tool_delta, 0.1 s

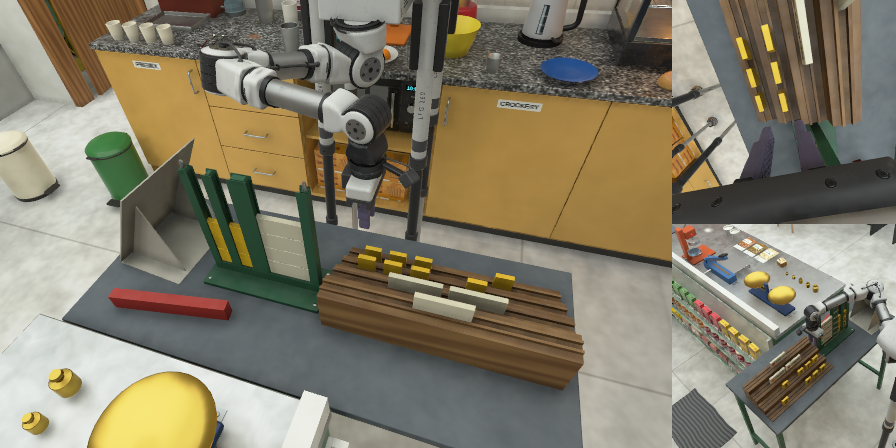R 29 586 597, 0 100 1, -32 1 -95, 26. Base. Camera 803, -4 71 70, 100 6 0

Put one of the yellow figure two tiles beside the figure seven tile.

R500499550500500500500
